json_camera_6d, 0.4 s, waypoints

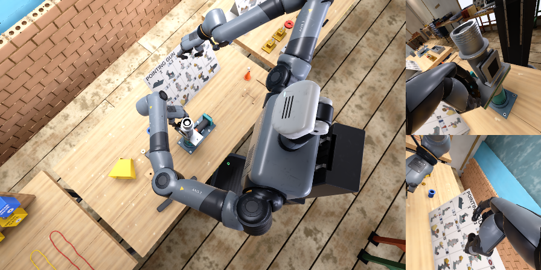R -54 -353 1121, -1 30 95, -100 5 -2, 16, tips 17 24 108, 26 68 109, 6 44 75, -13 40 66. L -111 -53 1187, 6 45 89, -94 33 -11, 19, tips 16 -29 124, 25 -66 124, 6 -64 124, -13 -40 59. Base. Camera 1302, 0 -29 -96
{"right": {"position": [-0.054, -0.353, 1.121], "rotation": [0.056, 0.954, -0.296, -0.998, 0.051, -0.022], "gripper": 0.016, "thumb": [0.017, 0.024, 0.108], "index": [0.026, 0.068, 0.109], "middle": [0.006, 0.044, 0.075], "ring": [-0.013, 0.040, 0.066]}, "left": {"position": [-0.111, -0.053, 1.187], "rotation": [0.343, 0.832, -0.436, -0.938, 0.331, -0.107], "gripper": 0.019, "thumb": [0.016, -0.029, 0.124], "index": [0.025, -0.066, 0.124], "middle": [0.006, -0.064, 0.124], "ring": [-0.013, -0.040, 0.059]}, "base": [0.000, 0.000, 0.000]}

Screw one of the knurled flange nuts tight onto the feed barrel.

{"right": {"position": [-0.054, -0.352, 1.121], "rotation": [0.056, 0.954, -0.294, -0.998, 0.052, -0.022], "gripper": 0.016, "thumb": [0.017, 0.023, 0.108], "index": [0.026, 0.068, 0.109], "middle": [0.006, 0.044, 0.075], "ring": [-0.013, 0.040, 0.066]}, "left": {"position": [-0.111, -0.051, 1.187], "rotation": [0.912, 0.305, -0.274, -0.379, 0.883, -0.276], "gripper": 0.019, "thumb": [0.017, -0.028, 0.124], "index": [0.025, -0.065, 0.125], "middle": [0.006, -0.064, 0.125], "ring": [-0.013, -0.040, 0.067]}, "base": [0.000, 0.000, 0.001]}
